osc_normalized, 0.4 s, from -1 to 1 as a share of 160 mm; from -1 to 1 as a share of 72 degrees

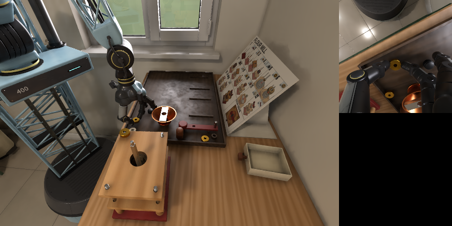R 482 178 890, 0 0 -100, 1 100 0, 25, tips 0 -25 176, 30 95 176, 0 23 178, -30 96 176. Camera 912 -141 1364, -46 60 -66, 81 59 -3

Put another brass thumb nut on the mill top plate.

[0.057, -0.034, 0.352, 0.000, 0.005, 0.015, 0.87, 0.000, 0.000, 0.000, 0.000, 0.000, 0.000, 0.000, 0.000, 0.000, 0.000, 0.000, 0.000]
